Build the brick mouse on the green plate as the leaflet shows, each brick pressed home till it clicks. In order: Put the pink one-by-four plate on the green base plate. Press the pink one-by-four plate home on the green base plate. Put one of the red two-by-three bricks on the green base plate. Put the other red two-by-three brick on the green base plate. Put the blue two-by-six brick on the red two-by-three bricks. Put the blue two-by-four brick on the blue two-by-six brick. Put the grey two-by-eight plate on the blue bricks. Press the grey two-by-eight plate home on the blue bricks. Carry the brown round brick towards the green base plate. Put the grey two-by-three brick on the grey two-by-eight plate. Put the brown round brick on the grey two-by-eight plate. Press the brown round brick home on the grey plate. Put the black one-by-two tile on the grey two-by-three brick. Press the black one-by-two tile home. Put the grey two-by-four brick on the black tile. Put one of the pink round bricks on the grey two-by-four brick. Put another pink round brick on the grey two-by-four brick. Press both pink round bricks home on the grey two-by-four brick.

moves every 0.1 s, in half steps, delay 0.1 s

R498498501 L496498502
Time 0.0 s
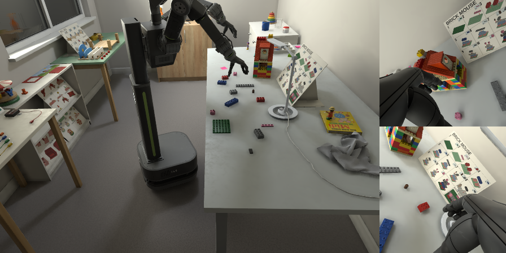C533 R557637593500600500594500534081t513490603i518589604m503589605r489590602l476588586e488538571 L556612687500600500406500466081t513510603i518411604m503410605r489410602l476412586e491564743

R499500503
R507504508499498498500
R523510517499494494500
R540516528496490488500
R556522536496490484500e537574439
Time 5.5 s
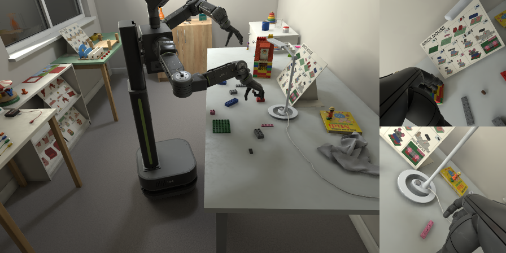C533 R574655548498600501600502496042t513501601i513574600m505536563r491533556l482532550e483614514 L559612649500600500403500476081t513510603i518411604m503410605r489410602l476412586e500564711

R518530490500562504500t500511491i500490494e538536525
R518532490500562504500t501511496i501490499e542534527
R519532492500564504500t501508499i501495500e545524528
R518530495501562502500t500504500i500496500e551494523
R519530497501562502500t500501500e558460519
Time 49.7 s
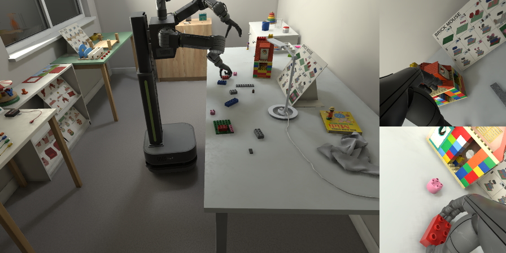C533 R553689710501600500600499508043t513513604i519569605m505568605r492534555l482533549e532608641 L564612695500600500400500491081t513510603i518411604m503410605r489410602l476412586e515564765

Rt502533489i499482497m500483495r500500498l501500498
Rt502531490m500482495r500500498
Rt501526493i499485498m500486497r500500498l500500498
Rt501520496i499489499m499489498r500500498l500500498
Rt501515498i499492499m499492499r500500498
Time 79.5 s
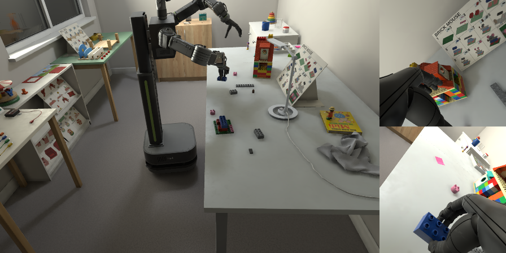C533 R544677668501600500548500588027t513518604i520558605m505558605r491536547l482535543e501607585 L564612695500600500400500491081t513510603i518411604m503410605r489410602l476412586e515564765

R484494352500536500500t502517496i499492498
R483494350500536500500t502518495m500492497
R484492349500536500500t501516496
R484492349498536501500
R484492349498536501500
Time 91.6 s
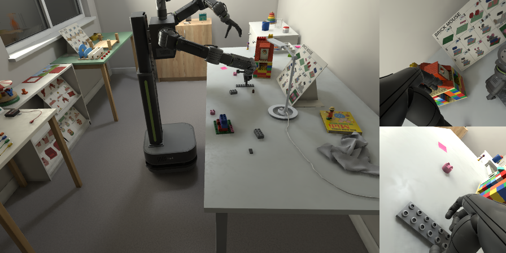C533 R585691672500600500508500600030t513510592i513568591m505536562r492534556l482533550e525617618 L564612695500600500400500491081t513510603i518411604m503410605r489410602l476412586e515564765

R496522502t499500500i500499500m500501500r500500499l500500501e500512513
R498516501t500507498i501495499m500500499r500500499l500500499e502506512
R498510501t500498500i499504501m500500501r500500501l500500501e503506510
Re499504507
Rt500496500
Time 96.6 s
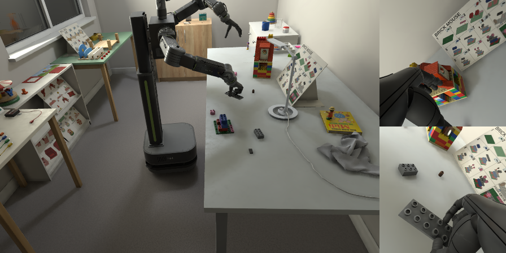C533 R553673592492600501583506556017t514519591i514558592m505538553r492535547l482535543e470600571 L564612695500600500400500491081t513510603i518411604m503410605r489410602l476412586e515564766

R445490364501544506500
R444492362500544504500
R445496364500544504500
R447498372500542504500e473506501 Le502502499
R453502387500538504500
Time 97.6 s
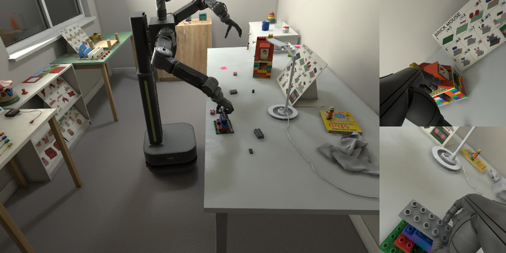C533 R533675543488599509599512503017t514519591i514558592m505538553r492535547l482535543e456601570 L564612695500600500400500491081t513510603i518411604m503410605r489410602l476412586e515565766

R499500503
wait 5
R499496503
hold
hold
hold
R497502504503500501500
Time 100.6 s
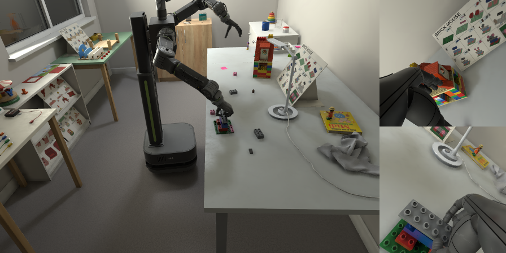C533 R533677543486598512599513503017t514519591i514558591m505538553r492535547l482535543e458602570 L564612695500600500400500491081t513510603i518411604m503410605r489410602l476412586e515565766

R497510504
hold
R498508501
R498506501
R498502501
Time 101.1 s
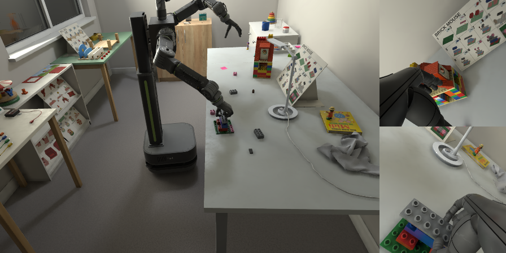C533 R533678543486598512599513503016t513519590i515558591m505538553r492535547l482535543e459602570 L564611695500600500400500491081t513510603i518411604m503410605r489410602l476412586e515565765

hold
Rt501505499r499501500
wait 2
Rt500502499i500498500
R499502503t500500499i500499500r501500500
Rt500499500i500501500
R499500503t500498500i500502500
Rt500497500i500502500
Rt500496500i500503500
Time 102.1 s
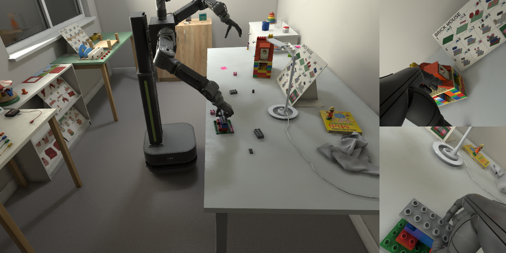C533 R533678543486598512599514503019t514517590i514559591m505538553r492536547l482535543e459602570 L564612695500600500400500491081t513510603i518411604m503410605r489410602l476412586e515565765

Rt498492500i499509500m500499503r500498502l500500502
Rt498493501m500499506r500497503l500499503
Rt500496500m500499506r499499505l500498505
Rt500499500m500500505r499500504
Ri499501501m500500504r500500503l500500502
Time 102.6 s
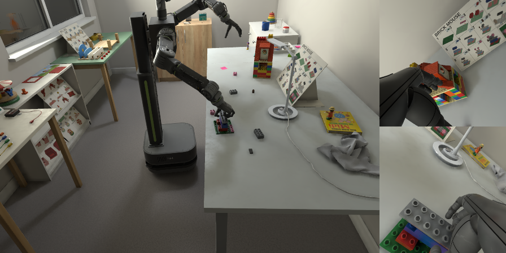C533 R533679543486598512599513503031t513509591i513568591m505536559r492534551l482533547e459602570 L564612695500600500400500491081t513510603i518411604m503410605r489410602l476412586e515565766

R496496502l500500501
R496494502r500500502l500500501
Rr500500502l501500502
R499488503
R499478503499498498500
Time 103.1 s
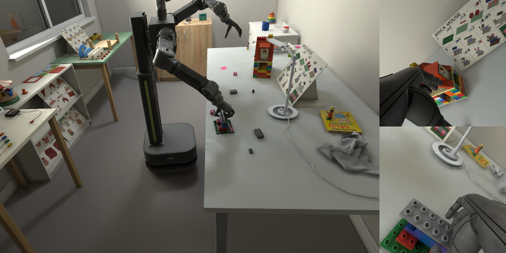C533 R533678543486598512599513503031t512509591i513569592m505536562r492533555l482533549e458602570 L564612695500600500400500491081t513510603i518411604m503410605r489410602l476412586e515565766

R497468504493498492500
R496462505487498484500
R494464506484500479500
R494472506485500481500
R496482505490500485500
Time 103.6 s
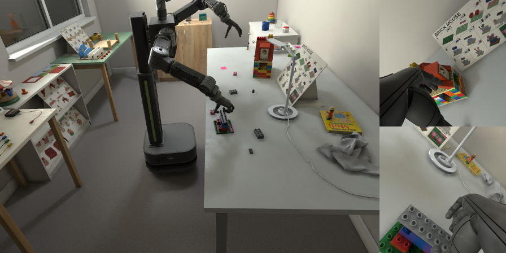C533 R533672543495600504600504503031t512509591i513569592m505536562r492533555l482533550e451601570 L564612695500600500400500491081t513510603i518411604m503410605r489410602l476412586e515565766

hold
hold
hold
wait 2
Rt501499503i500502504m500500504
Rt503494509i502509510m499504519
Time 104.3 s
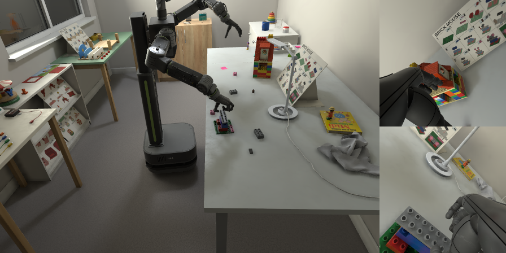C533 R533670543500600501600500503031t513509591i513570593m505536563r492533555l482533550e447601571 L564612695500600500400500491081t513510603i518411604m503410605r489410602l476412586e515565766

Rt500487512i504515512m499524537
Rt498483509i505515508m500544536
Rt500488504i505506503m501546521
Rt500493500i504503500m501531505
Rm501514500
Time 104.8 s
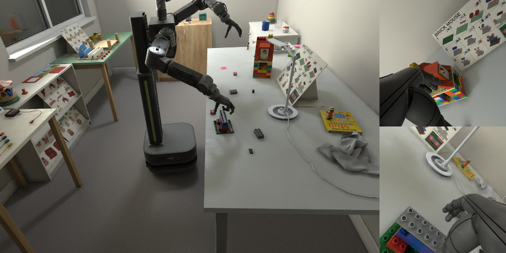C533 R533670543500600501600500503081t513491604i518587605m505581606r492533555l482533550e447601571 L564612695500600500400500491081t513510603i518411604m503410605r489410602l476412586e515565766

hold
R498496501t499502501i500495501m500496500
R498494501t499504501i500492501m500495500
R498492501t500505501m500495500
R497492504498500501500t500505501i500495500m500495500
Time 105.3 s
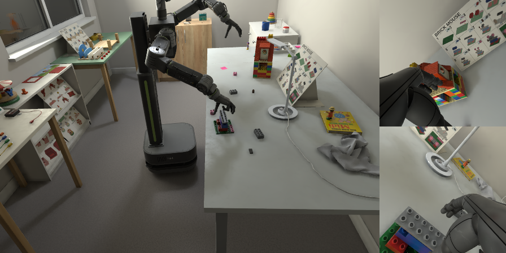C533 R533670543500600501600500503079t512492604i520582605m505585605r492533555l482533550e447601571 L564612695500600500400500491081t513510603i518411604m503410605r489410602l476412586e515565766

Ri500496500m500495500
Ri500496500m500495500
R498496501499500498500i500496500m500495500
Ri500496500m500495500
Rt500501499i500496500m500495500
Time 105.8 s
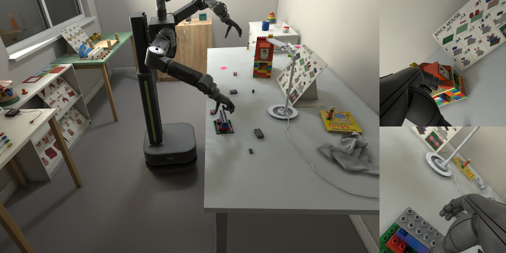C533 R533669543500600500600500504066t513497605i520575605m505576605r492533555l482533550e447601571 L564612695500600500400500491081t513510603i518411604m503410605r489410602l476412586e515565766

Rt500502499i500495500m500495500
Rt500503500i500495500m500495500
Rt500505500i500495500m500495500
R498500501t500505500i500495500m500495500
R498504501i500495500m500495500
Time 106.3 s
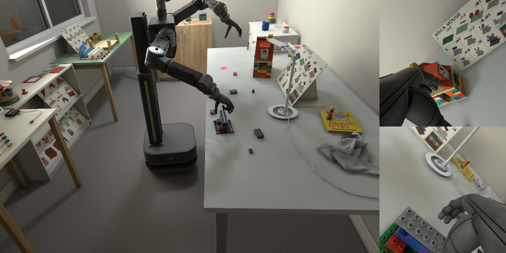C533 R533669543500600500600500504053t513502605i520567605m505568605r492533555l482533550e447601571 L564612695500600500400500491081t513510603i518411604m503410605r489410602l476412586e515565766

R499506503t500504500i500495500m500495500
R497508504t500504500i500495500m500495500
R496510502t500505500i500495500m500495500
R496512502t500505500i500495500m500495500
R498514501t500505500i500495500m500495500
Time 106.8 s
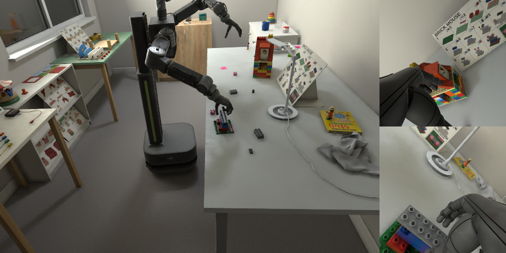C533 R533671543500600500600500504040t513508605i520560605m505561605r492533555l482533550e447601571 L564612695500600500400500491081t513510603i518411604m503410605r489410602l476412586e515565766

R499520503t500505500i500494500m500495500
R499526503t500505500i500494500m500495500
R496524502t500505500i500499500m501500500
R496520500t500506500i500501500m500502500
R496512500t500508499i499495499m500497499
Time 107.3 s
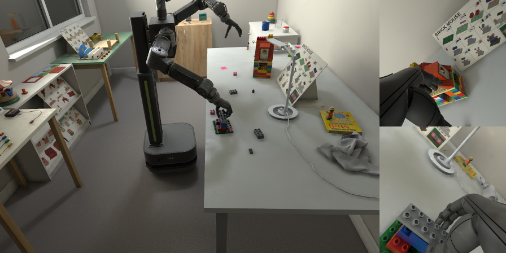C533 R533676543500600500600500504030t513514605i520556606m506557605r492533555l482533550e449602571 L564612695500600500400500491081t513510603i518411604m503410605r489410602l476412586e515565766

R498500501t502521495i498486496m499489496r500501498l500500498
R497482504t503533488i497479492m499483493r500500497
R496468502t504537485i497478491m499482492l500500498
R498460501t504538485i497477491m499482492r500500498l500500498e488500502
R498464501m499482492r500500498e489502501
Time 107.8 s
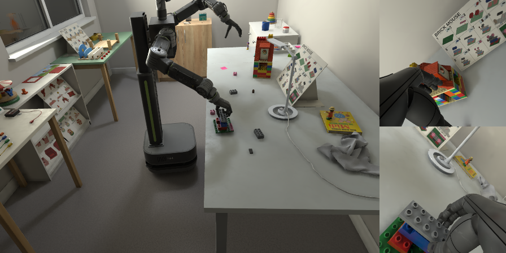C533 R533674543500600500600500504025t513517605i520554606m505554605r492534552l482533548e449601571 L564612695500600500400500491081t513510603i518411604m503410605r489410602l476412586e515565766

R499474503t504538484r500500498l500500498
Rr500500498
hold
R498496501r500500498l500501498
hold
R498498501
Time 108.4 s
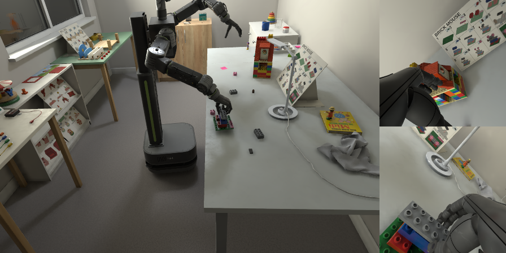C533 R533670543500600500600500503024t513517605i520553606m505554605r492534549l482534545e447602571 L564612695500600500400500491081t513510603i518411604m503410605r489410602l476412586e515565766

R499504503r500501499l500501499
R499512503
R497518504
R496520502
R498518501i497478490r499501499
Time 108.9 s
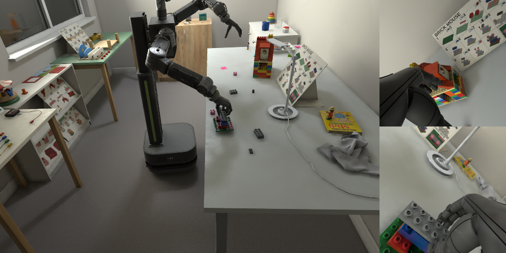C533 R533673543500600500600500504024t513517605i520553606m505554605r492534548l482535543e448602571 L564612695500600500400500491081t513510603i518411604m503410605r489410602l476412586e515565766

R498514501
R499510503
R499508503
R497504504
R496502502
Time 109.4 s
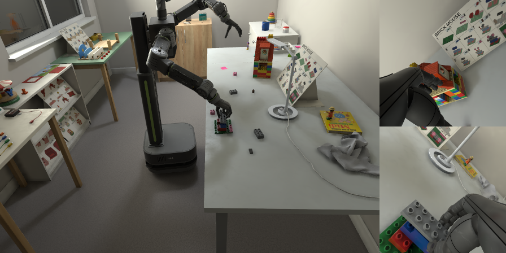C533 R533676543500600500600500504024t514517605i515554606m504553605r491535547l482535543e449602571 L564612695500600500400500491081t513510603i518411604m503410605r489410602l476412586e515565766

Rt502538484m500484493r500501500
hold
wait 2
Rt500520495i501487496m499491497
Rt499500500i500499500m500499500
Rt500499500i499501500m500501500
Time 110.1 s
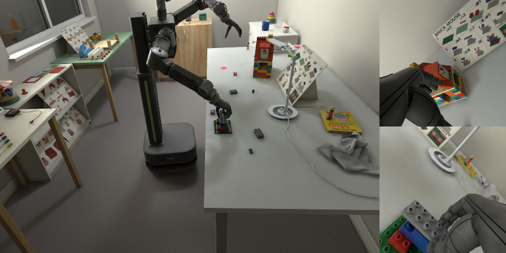C533 R533677543500600500600500503025t514516605i516554606m505553606r491536547l482535543e450602571 L564612695500600500400500491081t513510603i518411604m503410605r489410602l476412586e515565766

Rt500499500i499502500m501502500
Rt500499500i499502500m500502500
Rt500498500i499502500m500502500
Rt500495499i501508499m500509499r500498502l500499502
R499498503t499492499i501513499m500514499r500498503l500499503
Rt499496500i503511500r500499505l500498504
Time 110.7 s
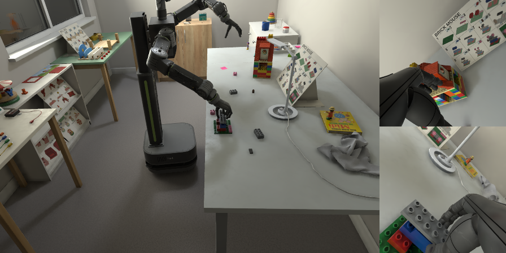C533 R533677543500600500600500504038t513511604i516561606m505561605r491535548l482535544e449603571 L564612695500600500400500491081t513510603i518411604m503410605r489410602l476412586e515565766

Ri502506500m500506500l500500503
Rt500501500i503502500r500500502l500500501
Rr500500502l500500501
Rt500501500l500500501
Ri501500500r500500503l501499502
R496494502l501499502
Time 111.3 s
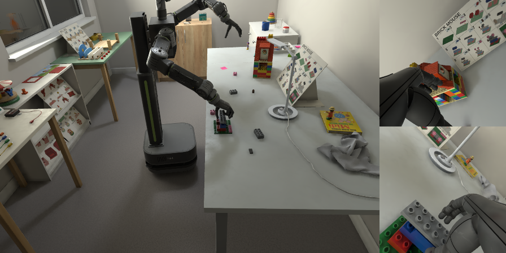C533 R533677543500600500600500504049t513508604i519570606m505570605r491534554l481534548e449603571 L564612695500600500400500491081t513510603i518411604m503410605r489410602l476412586e515565766

R496488502
R497482504
R497474504500502500500
R496470502500506500500
R494470501498512501500
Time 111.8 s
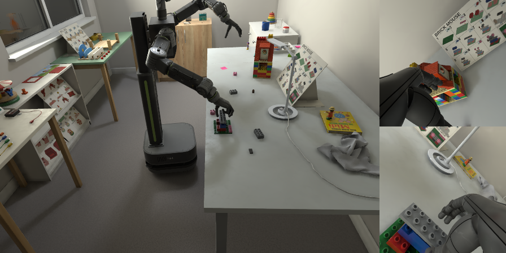C533 R533674543500600500600500503049t513509605i520570606m505570605r492534556l482533550e448602571 L564612695500600500400500491081t513510603i518411604m503410605r489410602l476412586e515565766

R492476502500514500500
R494484501500512500500
R496490502
hold
hold
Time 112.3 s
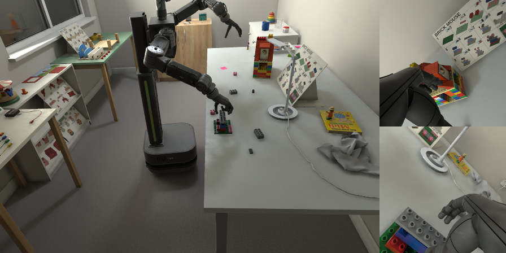C533 R532670543500600500600500495049t513509605i520570606m505570605r492534556l482533550e445600571 L564612695500600500400500491081t513510603i518411604m503410605r489410602l476412586e515565766

hold
Rt500505500i500496500m500495500
hold
Rt500505500i500495500m500495500
Rt500504500i500495500m500495500
Rt500504500i500494500m500495500
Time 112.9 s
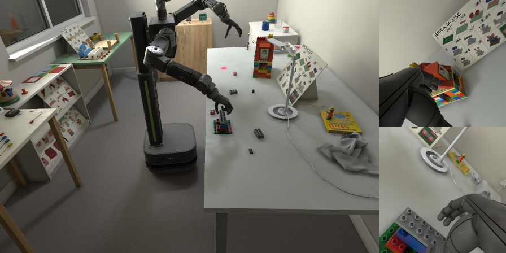C533 R532670543500600500600500495039t513514605i520565606m505564605r492534556l482533550e445600571 L564612695500600500400500491081t513510603i518411604m503410605r489410602l476412586e515565766

Rt500504500i500494500m500495500
Rt500504500i500494500m500495500
Rt500504500i500494500m500495500
Rt500504500i500494500m500495500
Rt500505500i500494500m500495500
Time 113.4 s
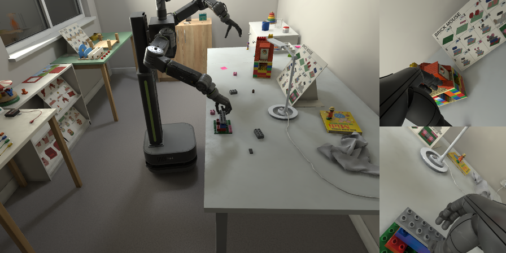C533 R532670543500600500600500495024t513519605i520556606m505556605r492534556l482533550e445600571 L564612695500600500400500491081t513510603i518411604m503410605r489410602l476412586e515565766

Rt500505500i500493500m500495500
Rt499505500i500493500m500495500
Rt499505500i500493500m500495500
Rt500505500i500493499m500495500
Rt500505500m500495500
